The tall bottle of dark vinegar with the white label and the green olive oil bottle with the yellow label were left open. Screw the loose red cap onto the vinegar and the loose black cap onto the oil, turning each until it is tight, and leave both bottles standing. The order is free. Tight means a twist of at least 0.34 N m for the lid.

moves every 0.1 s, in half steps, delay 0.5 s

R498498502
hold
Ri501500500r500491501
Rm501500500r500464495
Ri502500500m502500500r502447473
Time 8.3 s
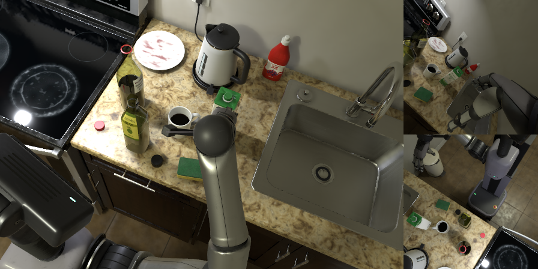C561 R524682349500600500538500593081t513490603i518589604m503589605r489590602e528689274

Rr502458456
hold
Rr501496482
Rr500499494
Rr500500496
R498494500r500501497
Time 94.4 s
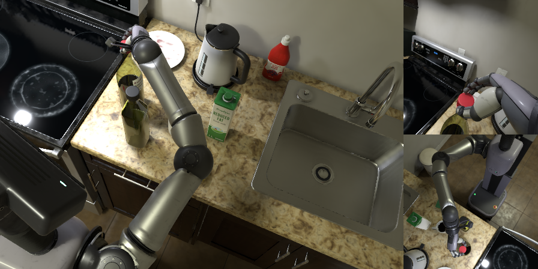C561 R464713438447581525526487596028t513516604i520554605m506559605r492534555e513694337

R499532504494504499500t503534486i498485493m499481491r500500498
R499538504492506498500t503535485i497484493m499480491r500500498
R499540506492506498500r500501498
R499542506492508498500t503535485m500481492r500501498
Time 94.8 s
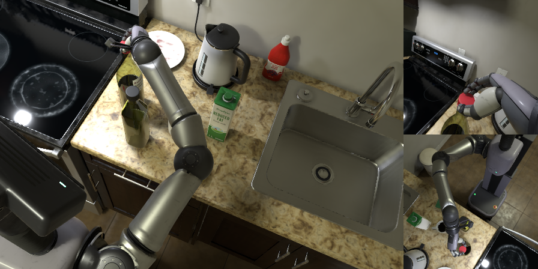C561 R464713438447581526526487596024t513518604i520552605m505558605r492534552e513694337

hold
hold
Rt503534485r500501499
hold
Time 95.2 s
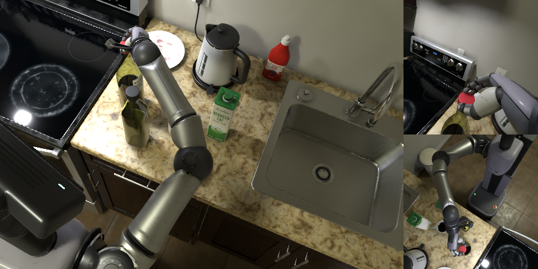C561 R464714438447581527528487595023t514519604i521552604m504558605r492534550e513694337

hold
R498542508490508498500
R498544508489518496500
R496544507489528496500
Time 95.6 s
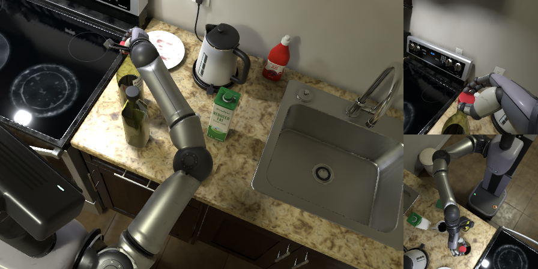C561 R464714438447580529531486594023t514520604i521552604m505559605r492535548e513693337

R496544507491536496500e478482506
R496544507491542496500
R496544507490544498500
R496544509490544498500
R496544509492542498500
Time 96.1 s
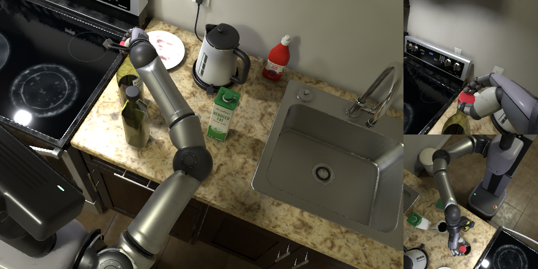C561 R464714438448580530534487593023t514520604i521552604m505559605r492536547e513692337

R498544510492530498500
hold
hold
R500544510490504498500
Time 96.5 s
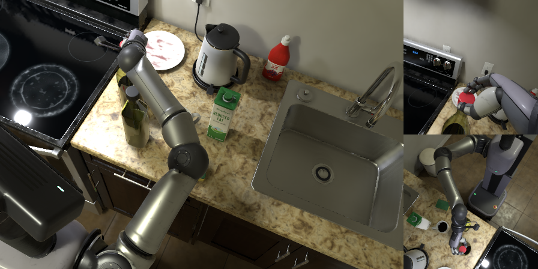C561 R464714438457581541554487583023t514520604i522552604m505559605r492536547e508686337

hold
hold
R500544510490512498500
R500544510490522498500
